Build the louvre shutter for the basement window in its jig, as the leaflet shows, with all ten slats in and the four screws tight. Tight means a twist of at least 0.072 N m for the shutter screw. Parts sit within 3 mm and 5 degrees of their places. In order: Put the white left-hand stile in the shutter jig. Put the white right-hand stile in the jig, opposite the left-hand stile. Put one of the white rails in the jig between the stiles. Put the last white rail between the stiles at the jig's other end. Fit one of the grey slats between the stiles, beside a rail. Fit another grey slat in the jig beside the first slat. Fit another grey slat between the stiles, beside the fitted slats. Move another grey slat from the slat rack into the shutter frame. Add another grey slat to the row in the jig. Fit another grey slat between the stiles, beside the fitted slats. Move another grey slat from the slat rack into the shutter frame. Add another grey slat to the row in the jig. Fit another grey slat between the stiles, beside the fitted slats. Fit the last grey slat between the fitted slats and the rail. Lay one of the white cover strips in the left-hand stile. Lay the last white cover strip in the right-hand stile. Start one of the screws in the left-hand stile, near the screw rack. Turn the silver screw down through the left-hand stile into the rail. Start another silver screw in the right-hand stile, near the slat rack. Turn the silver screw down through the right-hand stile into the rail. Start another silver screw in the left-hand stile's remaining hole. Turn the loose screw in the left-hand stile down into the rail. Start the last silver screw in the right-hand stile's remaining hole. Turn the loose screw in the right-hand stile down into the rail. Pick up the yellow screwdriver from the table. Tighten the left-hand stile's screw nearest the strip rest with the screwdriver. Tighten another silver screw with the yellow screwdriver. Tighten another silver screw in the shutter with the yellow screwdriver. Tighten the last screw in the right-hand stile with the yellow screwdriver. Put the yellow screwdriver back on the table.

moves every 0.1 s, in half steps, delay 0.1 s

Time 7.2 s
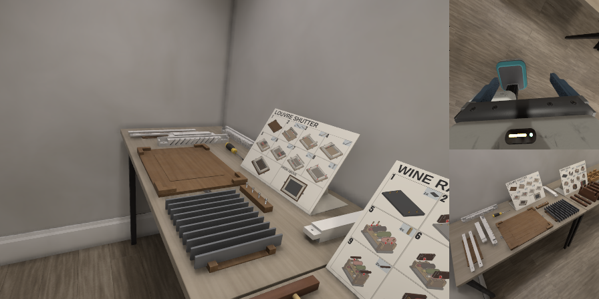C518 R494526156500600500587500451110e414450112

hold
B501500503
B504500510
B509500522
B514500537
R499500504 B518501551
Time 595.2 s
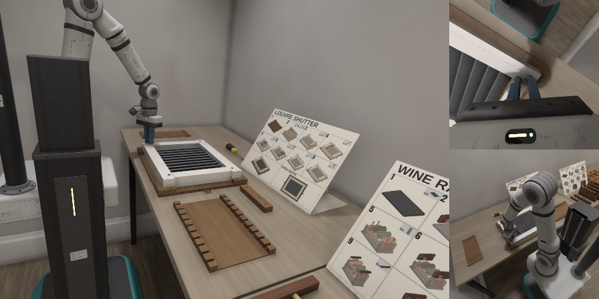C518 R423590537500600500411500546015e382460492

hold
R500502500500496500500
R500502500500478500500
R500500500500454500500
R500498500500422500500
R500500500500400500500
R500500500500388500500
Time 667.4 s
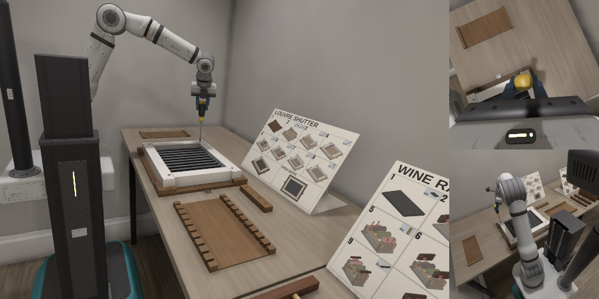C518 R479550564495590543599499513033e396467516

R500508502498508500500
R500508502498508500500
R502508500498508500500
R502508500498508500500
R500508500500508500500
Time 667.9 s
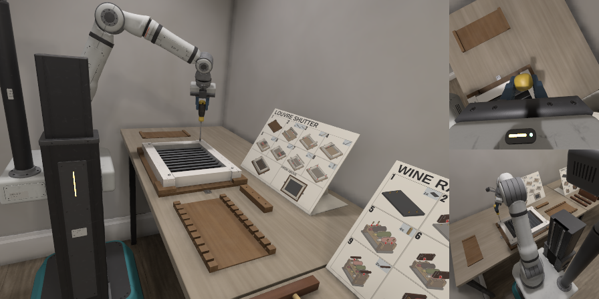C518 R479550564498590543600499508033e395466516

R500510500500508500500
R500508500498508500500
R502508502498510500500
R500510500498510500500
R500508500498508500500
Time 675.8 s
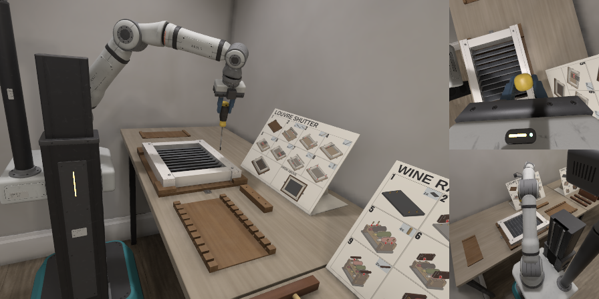C518 R505541512489590541596499528033e420481498

R535502425498478500500
R535504427500480500500
R532516439500486500500
R525526457500492500500
R515530473
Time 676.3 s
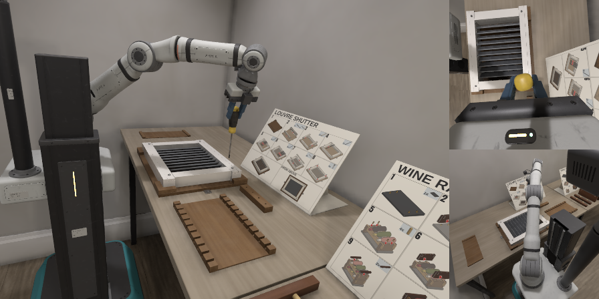C518 R514543491481590538589499546033e435497489

R509526484
R505516493
R502504498
hold
hold
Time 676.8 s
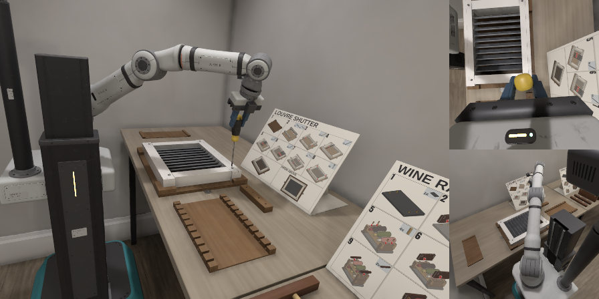C518 R517548487480590538588499548033e438502487

hold
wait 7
R500500502500502498500
R501502504500506498500
R501502504500508498500
R501502504500506500500
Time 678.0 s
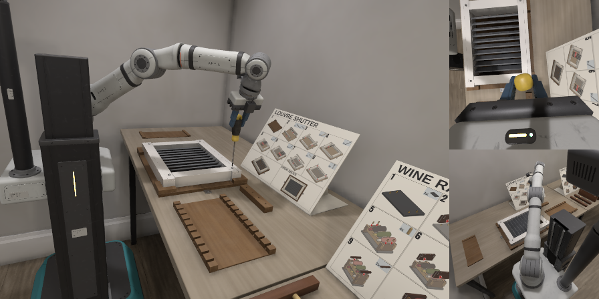C518 R517548488482591538589499545033e437501487

hold
R500500502
R500502500
hold
R500502500
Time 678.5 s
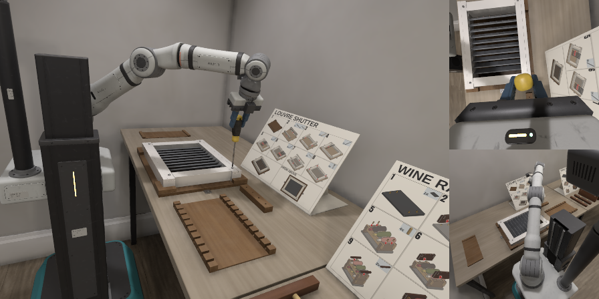C518 R517549488483591538590499544033e436500487

hold
R500502500
hold
R498502500
hold
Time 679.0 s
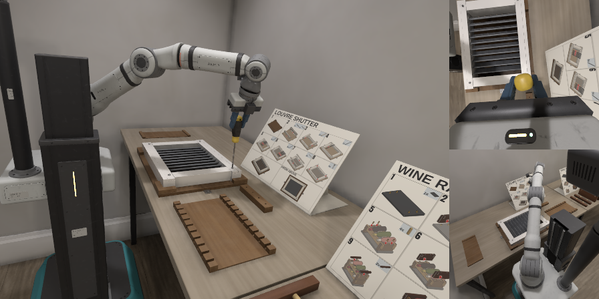C518 R517549488483591538590499544033e436500487

R500500502
R500500502
R500502500
R500504500
hold
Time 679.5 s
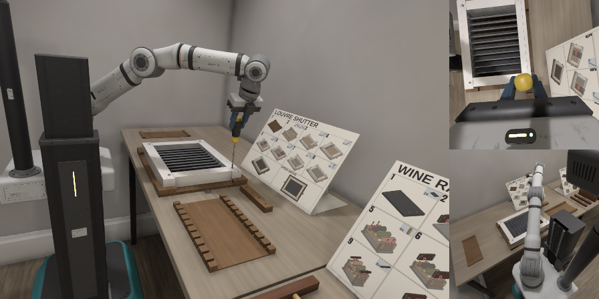C518 R517550488483591538590499544033e436500487

R500502502
R500500500
hold
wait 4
R500500502
hold
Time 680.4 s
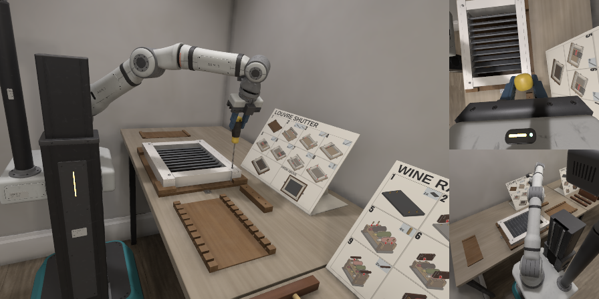C518 R517550488483591538590499544033e436500487

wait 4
R500504502
R500506502
hold
hold
R502508500
R500508500502502500500
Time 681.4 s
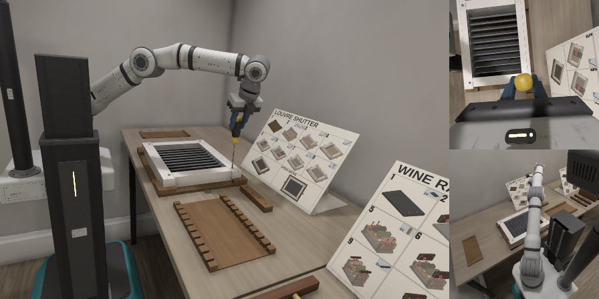C518 R517550488483591538590499544033e436500487

R500508502502506500500
R502508502500508500500
R502508502500510500500
R502510502500510500500
R500508502502510500500
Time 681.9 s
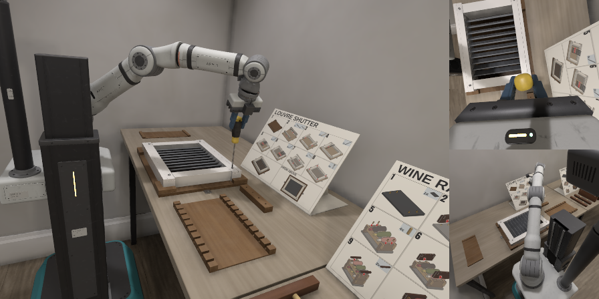C518 R517550488484591539592499539033e435499487

R502508502500510500500
R502510502500510500500
R502510502502510500500
R502508500502512500500
R502508502500512500500
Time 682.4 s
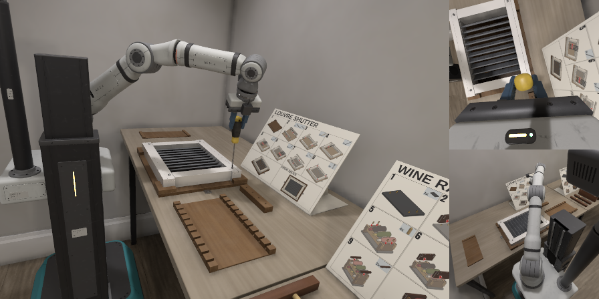C518 R517550488488591541595499530033e434497487

R502510502500510498500
R502510502500510500500
R502508502500510500500
R502508502500510500500
hold
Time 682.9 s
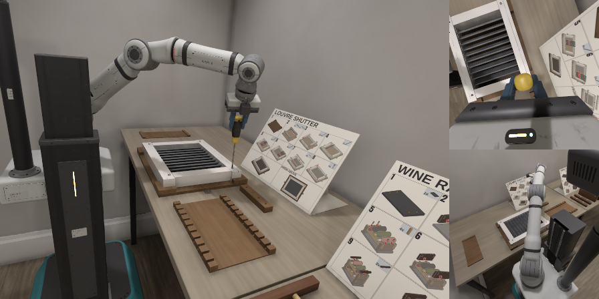C518 R517550488492591541598499522033e432495487

R502510500500506500500
hold
R502510502500504498500
R502508502500504498500
hold
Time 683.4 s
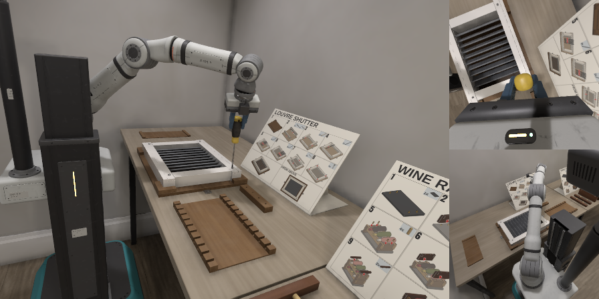C518 R517550488494591542598499518033e431494487

R502510502500504500500
hold
R502510502500504500500
R502508502500504500500
R502508502500504498500
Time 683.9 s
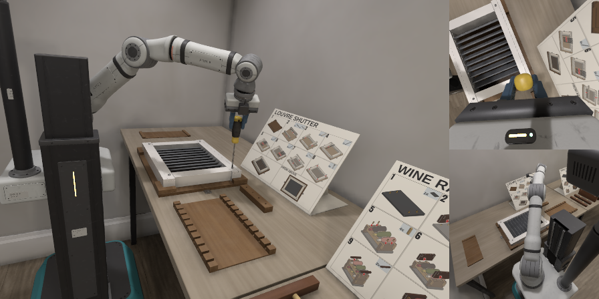C518 R517550488494591542599499515033e430493487

R500510500500504498500
hold
R502508502500504500500
R502508502500504500500
R502510502500504500500
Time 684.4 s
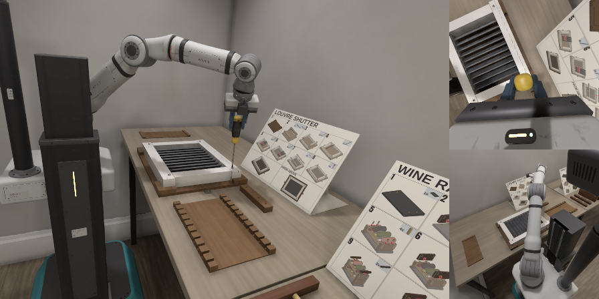C518 R517550488496591542599499512033e429492487

R502508502500504500500
R502510502500506500500
R502510502500508500500
R502508502500510498500
R502510502500510500500
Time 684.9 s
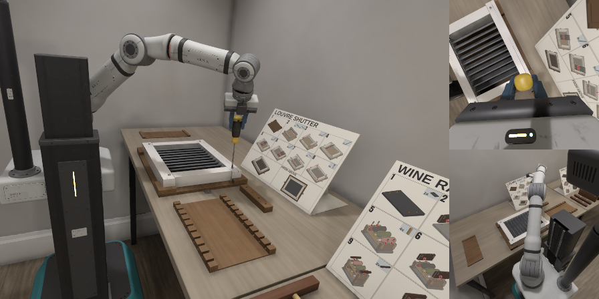C518 R517550488498591542600499508033e429491487

R502510502500510500500
R502510502500510500500
R502508502500510500500
hold
R502510500502504498500
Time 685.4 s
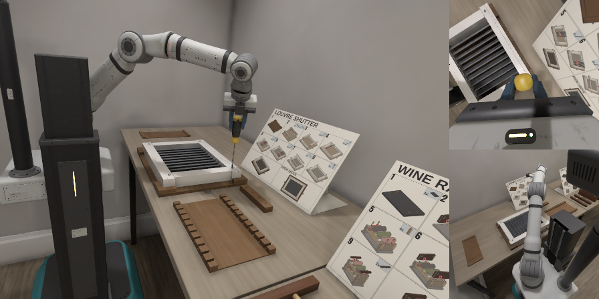C518 R518550488501591542600499499033e427489487

R502510500502504498500
R502510502500504500500
R502510502500504500500
R502508502500504500500
R502510502500504498500
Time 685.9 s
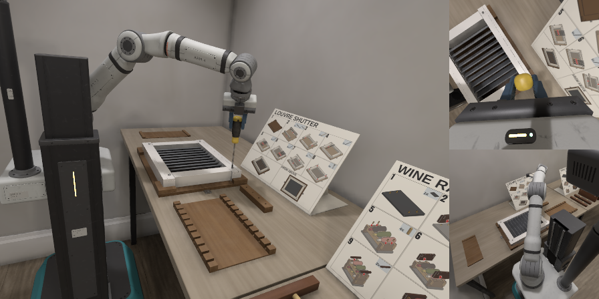C518 R518550487503590543600499497033e426489487

R502510502500504500500
R502508502500504500500
R502508500500504500500
R502510502500504498500
R500510502500506498500
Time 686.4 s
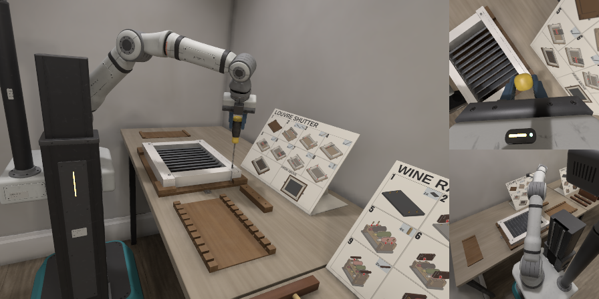C518 R518550487503590542600499494033e426488487

R502508502500508500500
R502508502500508500500
R502510500500510500500
R502510500500510498500
R502510500500510500500
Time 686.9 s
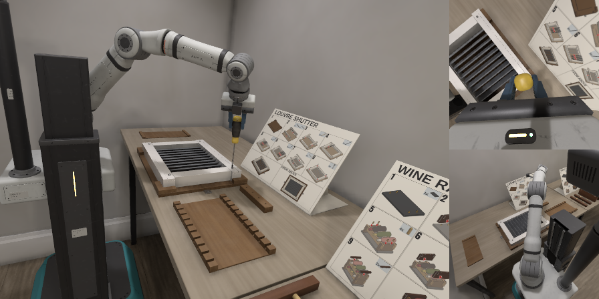C518 R518550487507590542599499487033e424487488

R502508502500510500500
R502510502500512500500
R502510502500510500500
R502508502500508500500
hold
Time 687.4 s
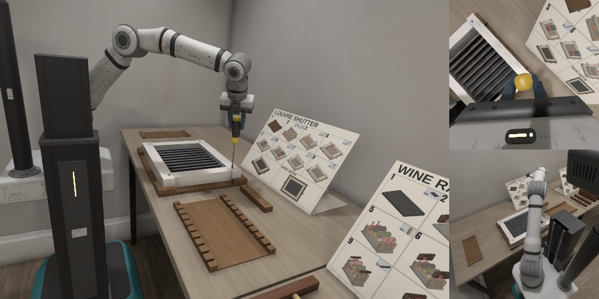C518 R518550487510590541598499479033e422485488

R502510500500504500500
R502510500500504500500
R502510500500504500500
R502510502500504498500
R502510502500504498500
